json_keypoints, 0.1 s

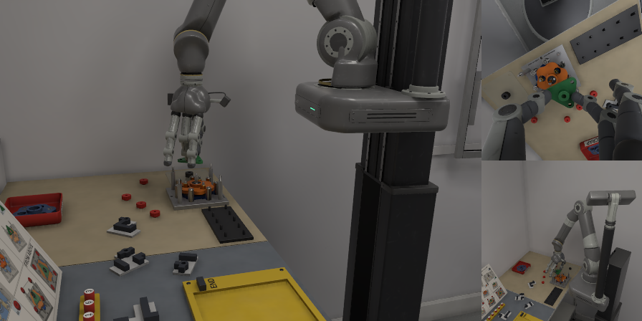R 428 -117 149, 0 0 -100, 38 92 0, 37, tips 0 -31 176, 30 95 176, 0 29 178, -30 100 174. Base. Camera 500 1081 467, -16 -95 -28, -99 16 2
{"arm": {"points": [427.3, -117.7, 268.5, 416.6, -143.5, 148.4, 438.5, -90.8, 148.6], "thumb": [0.0, -31.4, 176.0], "index": [30.3, 95.0, 175.9], "middle": [0.0, 29.0, 178.4], "ring": [-30.3, 100.4, 174.3]}, "base": [0.0, 0.0, 0.000]}

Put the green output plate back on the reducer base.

{"arm": {"points": [417.2, -143.7, 255.6, 409.1, -163.1, 135.6, 425.2, -124.4, 135.5], "thumb": [0.0, -21.8, 173.2], "index": [30.3, 94.3, 175.8], "middle": [0.0, 13.7, 173.7], "ring": [-30.3, 99.4, 174.8]}, "base": [0.2, -0.1, 0.000]}
